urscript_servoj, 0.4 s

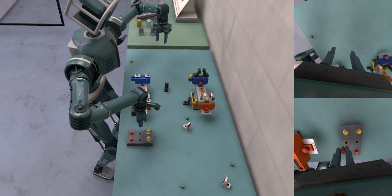R joints 110 67 -116 126 -88 79 34, 358 -271 98, 0 1 -100, 39 -92 -1, 15. L joints 99 79 -75 123 -76 108 -60, 336 338 228, 1 0 -100, 96 -28 1, 47. Torso joints 405. Base. Camera 581 -1073 1110, -16 69 -70, 97 25 2
servoj([1.9225, 1.1764, -2.0247, 2.2021, -1.5332, 1.3859, 0.5876]) # right
rq_move(221) # right
servoj([1.7204, 1.3843, -1.3142, 2.1473, -1.3211, 1.8817, -1.0458]) # left
rq_move(147) # left
set_torso([0.405])
set_base([0.000, 0.000, 0.0000])

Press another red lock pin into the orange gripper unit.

servoj([1.9969, 0.9186, -1.8876, 2.2507, -1.3474, 1.4348, 0.1543]) # right
rq_move(255) # right
servoj([1.7218, 1.3835, -1.3132, 2.1465, -1.3197, 1.8835, -1.0452]) # left
set_base([0.000, 0.000, 0.0002])
